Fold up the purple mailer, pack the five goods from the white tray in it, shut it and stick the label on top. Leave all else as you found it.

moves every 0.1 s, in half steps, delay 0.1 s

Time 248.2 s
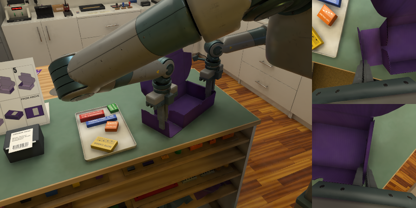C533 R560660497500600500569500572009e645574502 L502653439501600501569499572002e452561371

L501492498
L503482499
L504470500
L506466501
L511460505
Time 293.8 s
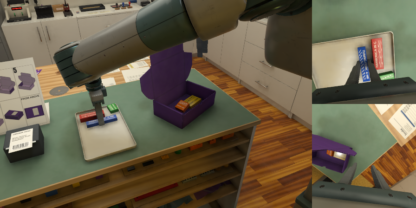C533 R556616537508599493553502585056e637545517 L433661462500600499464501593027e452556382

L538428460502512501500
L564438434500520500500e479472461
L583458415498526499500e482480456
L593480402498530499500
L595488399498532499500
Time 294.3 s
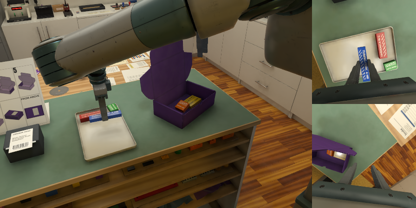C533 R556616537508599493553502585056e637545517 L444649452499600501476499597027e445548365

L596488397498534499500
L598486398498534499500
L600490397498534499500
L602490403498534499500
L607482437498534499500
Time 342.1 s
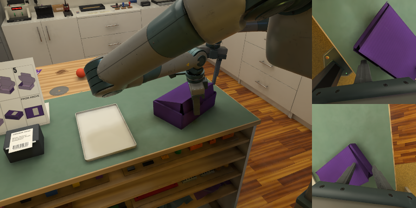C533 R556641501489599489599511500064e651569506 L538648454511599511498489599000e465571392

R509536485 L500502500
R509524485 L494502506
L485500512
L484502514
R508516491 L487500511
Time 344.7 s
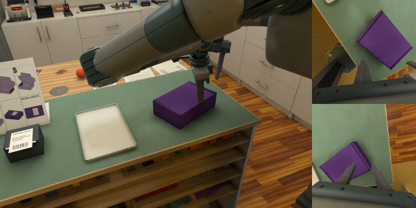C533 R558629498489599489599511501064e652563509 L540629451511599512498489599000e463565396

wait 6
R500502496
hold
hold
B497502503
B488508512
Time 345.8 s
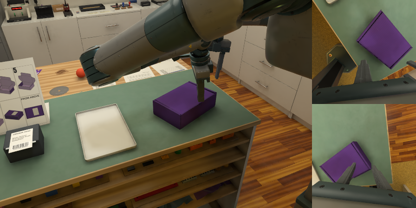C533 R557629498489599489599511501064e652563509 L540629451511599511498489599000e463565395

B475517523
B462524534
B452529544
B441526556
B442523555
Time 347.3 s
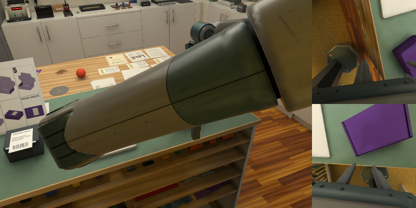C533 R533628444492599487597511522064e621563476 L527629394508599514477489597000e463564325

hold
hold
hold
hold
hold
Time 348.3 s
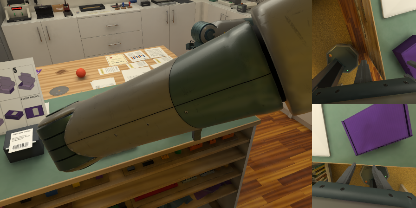C533 R533629445492599487597511522064e621564476 L527629395508599513477489597000e463565325

Re493518510 Le489516511
Re492518509 Le492514511
R501502499e493514507 L501502499e493512510
hold
hold
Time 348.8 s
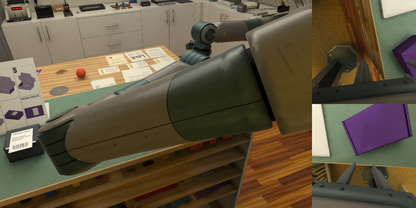C533 R533629445492599487597511522064e620568477 L527629395508599513477489597000e461569327

hold
hold
R508502538496498507484 L458504501506498503514
R515502579493494513467 L412504501511496505509
R522502616490494519500 L374506503517496508500
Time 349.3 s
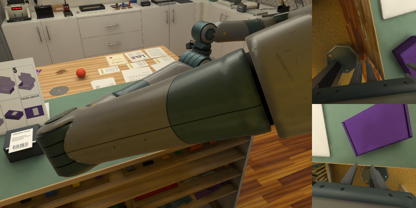C533 R534629453488598484596516524031e625567479 L518629395506598517476485596008e459567323

R522502621489492520484 L367506502519496510504
R520502620489492520500 L363506501519496510500
R519502619489492520485 L363504501520494508506
R519502619489492520500 L361504499520494508500
R520502620490492521500 L361502499520496508504
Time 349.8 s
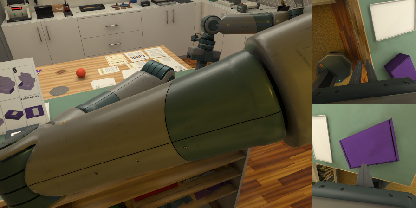C533 R538629476476594476592530527000e639564481 L492630396500596529474472592017e453561301

R523502620492492520500 L363502498519496510500
R523502617492492520500 L364504496519496510504
R523500611490494519500 L366502498519494510500e496474438
R520498600492494517500 L364502496519494510505e496472446
R514496566 L364500499520494511500
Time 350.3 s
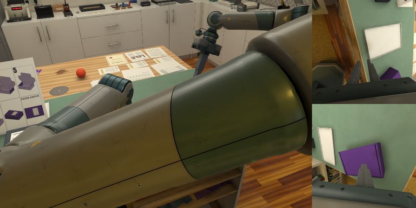C533 R543629501465588467585545529000e641563482 L463631396494591541473458587030e452555286

R508498532 L364502499520496511504
R502500507501500501500 L364502502520496511500
R501500499 L364504499519494510500
L366506501520494508500
L366506501519494510500
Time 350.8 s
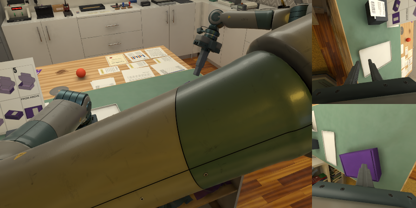C533 R544628505463587466583547529000e640562482 L434631397486584553473445579034e453553279

L364504499519494510500
L364502499519494510505
L363498498519494510500
L363496498520494511497
L364496499520494511500
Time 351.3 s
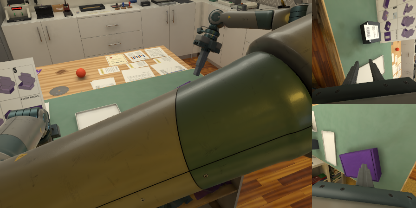C533 R544629505463587466583547529000e640562482 L404631397479575563474433570036e453554281

L368500501519496510500
L376500502517496508500
L390498502516496507500
L426500501511496505500
hold
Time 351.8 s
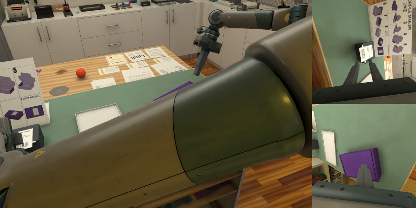C533 R543629505463587466583547529000e640562482 L378631397474565571476424561036e454561291

hold
hold
hold
hold
hold
hold
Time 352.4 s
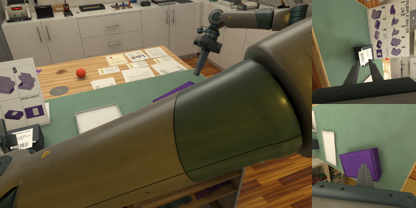C533 R544629505463587466583547529000e640562482 L377631397473564572477423560036e454562292

R501500501 L503498503
R501500501
hold
hold
hold
R501500499 L501500499
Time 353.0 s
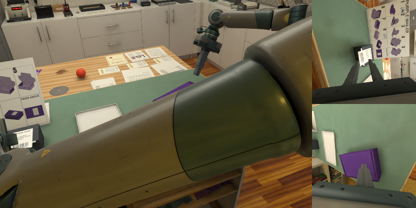C533 R544629506463587466583547529000e640562482 L377631398473564571477424560036e454562292

Re492504503 L501498499e496498504
Re493510504 Le493502499
R501500499e496518504 Le491508494
Re496520507 Le490514493
Re497524509 Le491516492
Re497524509 Le490518490
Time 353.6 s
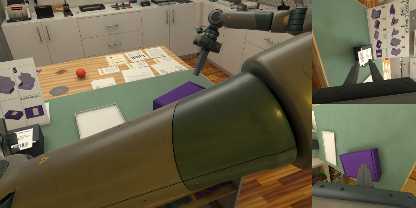C533 R543629506463587466583547529000e641566483 L377631398473564571477424560036e453564290

Re497524509 Le491518492
R503500500e496522507 Le491518494
R501502499e494518506 L501500499e494516497
R501502499e493514504 L503502500e496512501
hold
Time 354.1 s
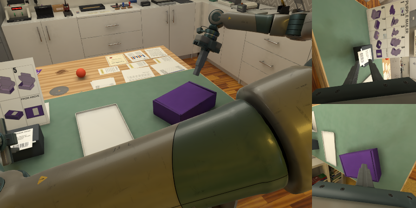C533 R543628506463587466583547529000e642571484 L377630398473564572477423560036e451568288

hold
hold
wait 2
L495524514
L489548528
L485568541
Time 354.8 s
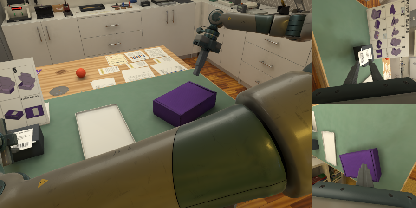C533 R543628506463587466583547529000e642571484 L377632399473564572477423560036e451570291

L482570544
L484556540500498503500
L488540533500498503480
L495512520
L499488510500498500478
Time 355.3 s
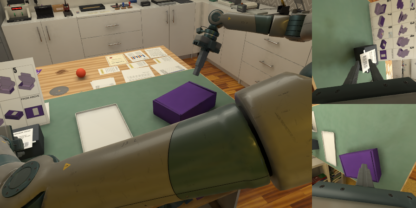C533 R543629506463587466583547529000e642571484 L373645407473565571477424560016e454577306

L499474510
L499476510500500500490
hold
L503496497
L501484501
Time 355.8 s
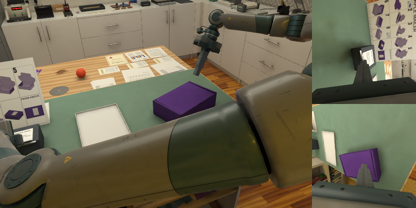C533 R543629506463587466583547529000e642571484 L373641409472564571477423560000e453575306

L499466504
L497448511
L495436514
L493426518
L492418520
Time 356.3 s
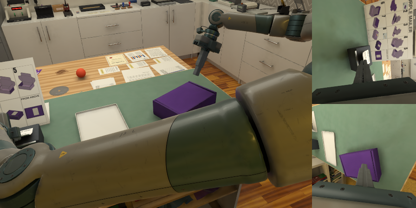C533 R543629506463587466583547529000e642571484 L371630412472564571477423560000e451570306

L490410521
L498408525
L533430538500498500500
L574456550499494499500
L607478559497492500500
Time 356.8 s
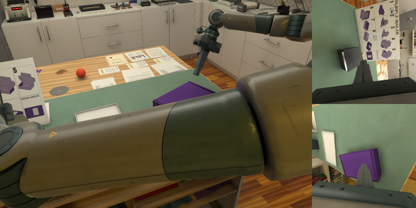C533 R543629506463587466583547529000e642571484 L373615418472565571476424560000e449560306

L617482560499492499500
L620488563497494497500
L620492563497492497500
L620494566497492497500
L623496566497492497500
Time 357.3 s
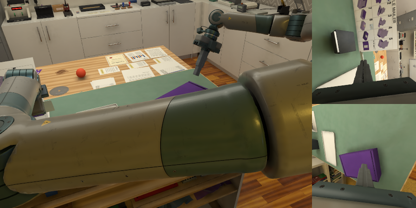C533 R543629506463587466583547529000e642571484 L399612432468567567472425560000e448557306

L620494566497492497500
L618494565497492497500e509508562
L617494566497492497500e512508571
L616496565497492497500e515508579
L616494565497492497500e518506582
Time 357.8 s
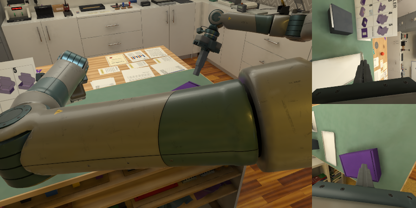C533 R543629506463587466583547529000e642571484 L425610447465569564467427560000e450559318

L614492563497492497500e521504587
L617492560497494497500
L618494556497494497500
L621498550496492499500
L627500545496492499500
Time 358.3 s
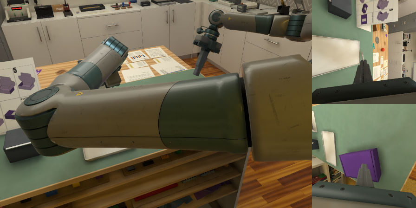C533 R544629506463587466583547529000e642571484 L447609459464571561462429560000e455561336

L627502542497492500500
L628504540499492499500
L625506540497492497500
L624506539497492497500
L624506539496492499500
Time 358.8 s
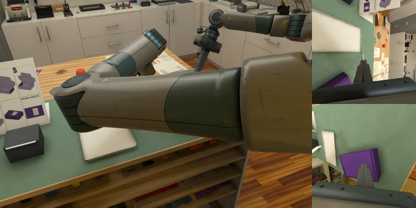C533 R544629506463587466583547529000e642571484 L476610469461573556457431559000e465564355

L625506538496492499500
L625504538496492499500
L626504536497492497500
L626504539499492499500
L626510539499492499500
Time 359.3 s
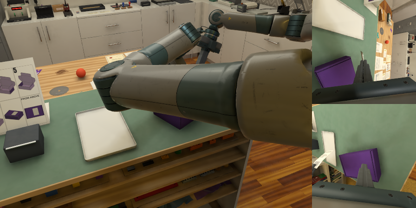C533 R544629506463587466583547529000e642571484 L501611477459575552453433558000e482566374

L628518535499492499500e595484583
L625528529497492497500e593480576
L618534525e590474571
L604534520497494497500e584478560
L569524512e559480540
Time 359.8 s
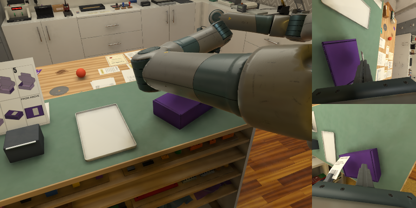C533 R544629506463587466583547529000e642571484 L527616485457576548450435557000e501563389

L535512504e533490521
hold
hold
hold
hold
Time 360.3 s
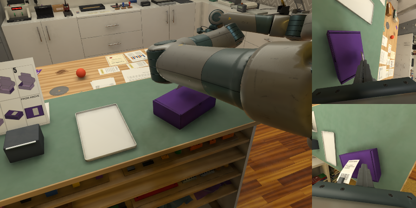C533 R543629506463587466583547529000e642571484 L533618486456577547448436556000e505562392

hold
L500500497
L497500494
hold
hold
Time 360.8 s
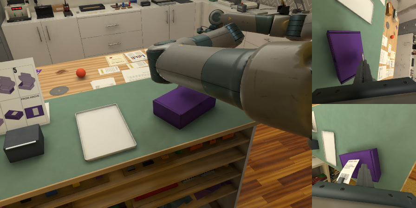C533 R544629506463587466583547529000e642571484 L533618486457577547448436557000e505562391

hold
hold
R483510480 L503528494
R464518465 L504554490
R448526453 L514574480
R444526454 L521574470
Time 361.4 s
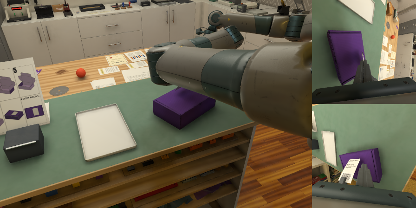C533 R540631503463587466583547529000e639573484 L534623485456577547448436557000e505566391

R444528454 L524568470
R447530457 L521564473
R454540461 L514554483
R463548469 L508546489
R478548479 L504528496
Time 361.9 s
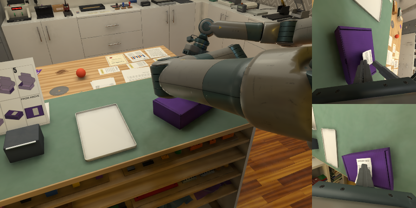C533 R528639494463587466583547529000e631578482 L538638480456577547448436557000e508574389

R491538489
R499528496 L501504499
R501522496 L500500497501500501514
R501522496500498500500 L500496497500500500511
L501490496500500500500
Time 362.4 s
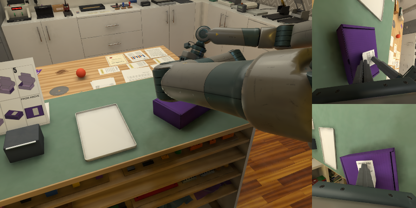C533 R527642493462586466583548530000e630580480 L538639480456576547448435556011e508574389

L508476489
L517462477500500500507
L531436466e489456511
R501516496 L535416461500500500509e488432519
R501498496 L535394461e490418524
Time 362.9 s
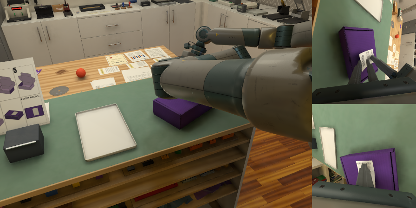C533 R527642493462586466582548530000e629580480 L542631476456576548448435556024e506568390

R504480493 L531386466500500500505e489396526
R511476483 L526394470e495402523
R522478471 L521408473499498501505e499414518
R531488463 L519420474e500414514
R533498463 L515428479e500418511
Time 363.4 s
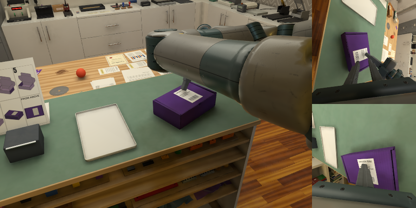C533 R529639490463586466583547530000e634579481 L547610470456576548448435556034e505550394

R524512470 L508450486500500500500
R512526481 L503476491
R504532490
R501530493
R503522494
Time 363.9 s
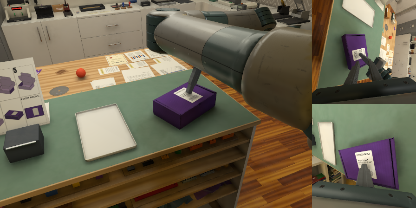C533 R533642486463586466583547530000e638581481 L549601468456576548448435556034e504543395

hold
R503498494
R507476487
R528472466
R546478447
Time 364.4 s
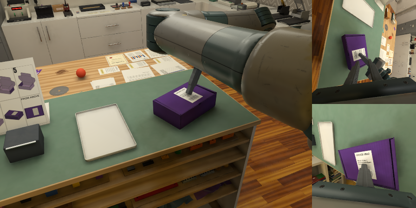C533 R533641485463586466583547530000e640580481 L549602468456576547448436556034e505543395

R547502448
R529522467
R508532486
R500532497
R499522499
